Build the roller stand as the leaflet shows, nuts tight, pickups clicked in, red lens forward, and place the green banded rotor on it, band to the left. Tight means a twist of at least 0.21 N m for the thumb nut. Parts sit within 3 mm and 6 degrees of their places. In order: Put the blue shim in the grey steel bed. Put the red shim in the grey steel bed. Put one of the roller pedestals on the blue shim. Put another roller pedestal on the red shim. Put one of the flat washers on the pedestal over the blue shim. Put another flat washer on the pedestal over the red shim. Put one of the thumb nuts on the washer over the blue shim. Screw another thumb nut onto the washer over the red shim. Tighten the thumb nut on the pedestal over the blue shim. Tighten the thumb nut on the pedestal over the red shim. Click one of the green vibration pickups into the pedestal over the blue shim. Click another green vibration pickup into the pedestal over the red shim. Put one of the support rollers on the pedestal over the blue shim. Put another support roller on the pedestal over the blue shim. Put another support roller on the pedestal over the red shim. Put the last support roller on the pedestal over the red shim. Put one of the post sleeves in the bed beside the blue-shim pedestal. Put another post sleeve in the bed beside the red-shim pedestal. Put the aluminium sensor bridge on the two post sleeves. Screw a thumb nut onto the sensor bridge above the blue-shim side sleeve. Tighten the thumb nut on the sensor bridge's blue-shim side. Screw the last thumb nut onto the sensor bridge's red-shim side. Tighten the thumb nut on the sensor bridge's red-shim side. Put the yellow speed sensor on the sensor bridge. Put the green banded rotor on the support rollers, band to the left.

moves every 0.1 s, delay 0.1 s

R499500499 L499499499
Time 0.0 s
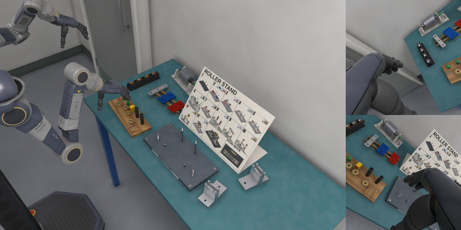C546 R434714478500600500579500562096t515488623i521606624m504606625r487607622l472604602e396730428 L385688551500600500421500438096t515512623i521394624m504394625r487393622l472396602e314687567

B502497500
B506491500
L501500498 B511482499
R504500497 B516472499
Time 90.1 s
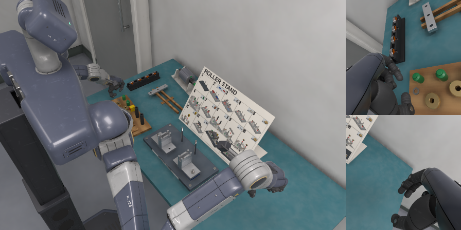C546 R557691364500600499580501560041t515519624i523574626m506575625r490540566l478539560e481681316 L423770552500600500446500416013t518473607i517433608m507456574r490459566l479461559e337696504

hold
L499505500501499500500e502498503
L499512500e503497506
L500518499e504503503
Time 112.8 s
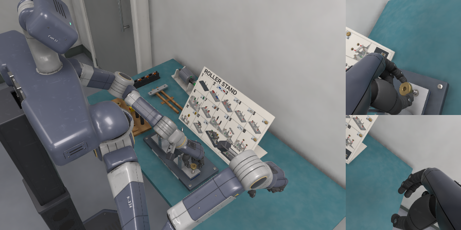C546 R557691364500600499580501560041t515519624i523574626m506575625r490540566l478539560e480681315 L517761431500600500400500508012t516471624i515433625m507455563r490457556l478458551e440707496

L499500500m500501503r500501502l501501502
L499503500t500495499r500501503l501501502
L499506501m500500502
L498509501
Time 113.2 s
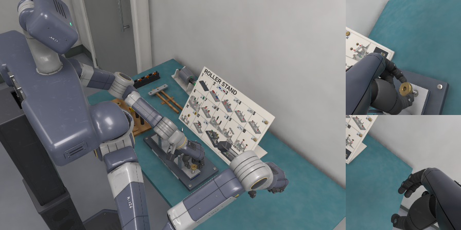C546 R557691363500600500580501560041t515519624i523574626m506575625r490540566l478539560e480681315 L517763432500600500400500508012t516471624i515433625m507456566r490458559l479459553e440707495

L498511500e500501498
L498511500e501500498
L499510500
hold
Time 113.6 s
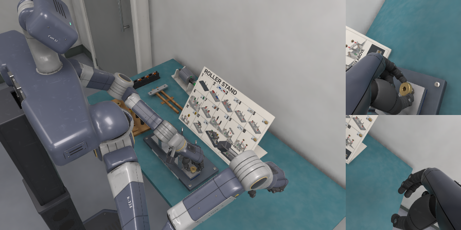C546 R557691363500600500580501560041t515519624i523574626m506575625r490540566l478539560e480681315 L516767431500600500400500508012t516471624i515433625m507456566r490458559l479459553e439708495

hold
Lt500494499i501505499
Lt500492499i501507499m500500499r500500499
Lt500494499i501505499
L499501501t500498500i500501500
Lt500501500i500499500m500500501r500500501
Lt500502500i500497500
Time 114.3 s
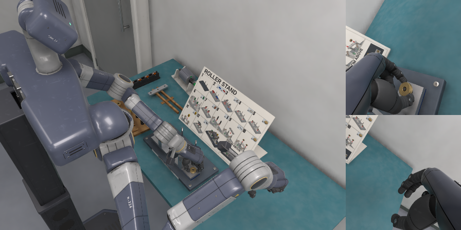C546 R557691363500600500580501560041t515519624i523574626m506575625r490540566l478539560e480681315 L517768431500600500400500508012t516472625i516434625m507456565r490458558l479459553e439708494

Lt500503500i500496500
L499499500t500504499i500495500
Li500498500
Lt499504500m500500502r500500502l500500502
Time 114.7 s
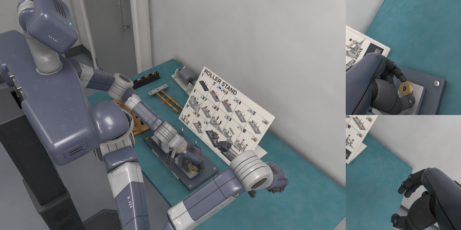C546 R557691364500600500580501560041t515519624i523574626m506575625r490540566l478539560e480681315 L517768432500600500400500508019t516476624i516429625m507456566r490458559l479459553e439708494

L498498500i499499500m500501505r500500503l500501502
L499493500m500500506r499500503
L499486500l500500502
L499478500r500500502l500500502
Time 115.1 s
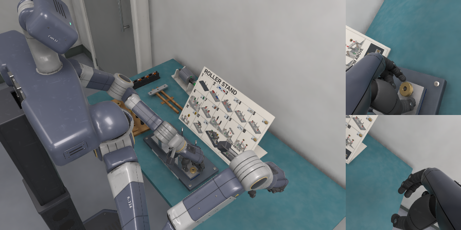C546 R557691363500600500580501560041t515519624i523574626m506575625r490540566l478539560e480681315 L517765431500600500400500508022t516479625i515428625m507456572r490458562l478460556e440708495

L498474501m500500502r500500502
L498477501r500500502l500500502
L499482500
L499490500r500501501
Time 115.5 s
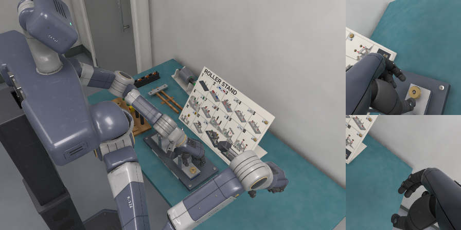C546 R557691363500600500580501560041t515519624i523574626m506575625r490540566l478539560e480681315 L517756432500600500400500508022t516479625i515427625m507456574r490458564l478460558e441705496

Lr500501501l500501501
hold
Ll501501501
hold
Lt499503500i501495501m499500504
Lt499513502i502486502m498496522
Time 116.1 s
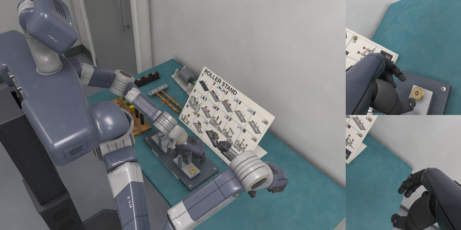C546 R557691363500600500580501560041t515519624i523574626m506575625r490540566l478539560e480681315 L517755432500600500400500508024t515480625i515426625m506457575r490459566l479461559e441705497

Lt499524500i505475500m498475542
L498499500t500527498i505477499m500452543
Lt501520497i506483498m501444526
Li504492498m501465507
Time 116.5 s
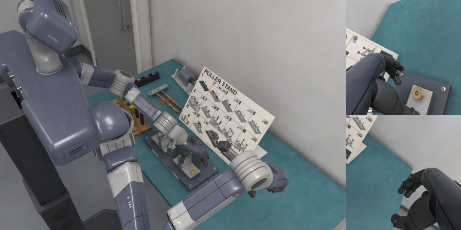C546 R557691363500600500580501560041t515519624i523574626m506575625r490540566l478539560e480681315 L517755431500600500400500508095t515511624i522396625m506404626r490459566l479461559e441705497

Lm501482500
hold
L498498501t500497501i501502500m500506500e502496501
L495492504t500488501i501510500m500512500e500495506
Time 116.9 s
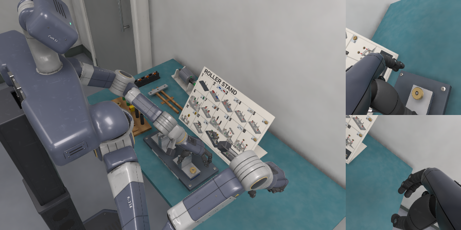C546 R557691363500600500580501560041t515519624i523574626m506575625r490540566l478539560e480681315 L516754432500600500400500508095t516510624i523401626m506400625r490459566l479461559e441705497

L491484509500501499500t499485501m500512500
L483477518500503500500t499488500i500506498m500512500
L476474527500504500500t500489500i500508499m500512500
L470479534500505500500t500487500i500511500m500512500e473498533
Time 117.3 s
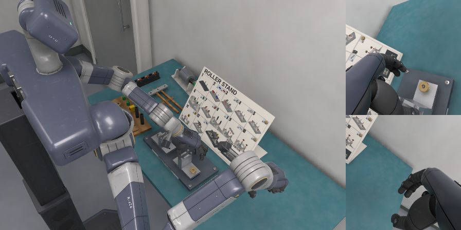C546 R557692363500600500580501560041t515519624i523574626m506575625r490540566l478539560e480681315 L509745441501600500401501513064t515493625i524413625m506416625r490459566l479461559e436704505

L465487539500506501500t500487500i500513500m500512500e464499535
L464493541500507501500t500490500i500511500m500505500e457500533
L463498541500507501500t500498500i500505500m500504500e451500530
L463500541500506500500t500498500i500503500e448497527
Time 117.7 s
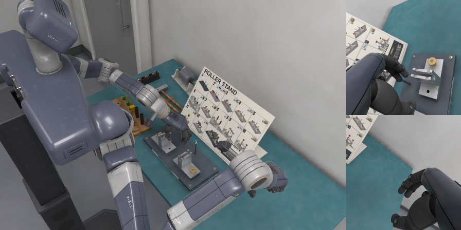C546 R557691364500600500580501560041t515519624i523574626m506575625r490540566l478539560e480681315 L496742456501600500402501521043t515482625i524425625m506424625r490459566l479461559e417704520

L463500542500506500500m500502500
L463500542501507501500t500493499i499504499m500504499r500500498l500500498
L463500542500507501500t500498500i500501500m500501500r500501500l501500500
L464500542500506501500t500501500i500499500r500500501l500500501e444479515
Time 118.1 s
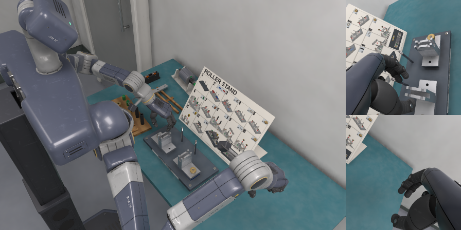C546 R557691363500600500580501560041t515519624i523574626m506575625r490540566l478539560e480681315 L479742477501600500405501531037t515479624i523427625m506427625r490460565l479461559e392700529

L464500542500506501500t500502500e446474511
L463500541500506501500m500499500e447473506
L463500541500506500500e448472501
L464499541500507500500e453475496
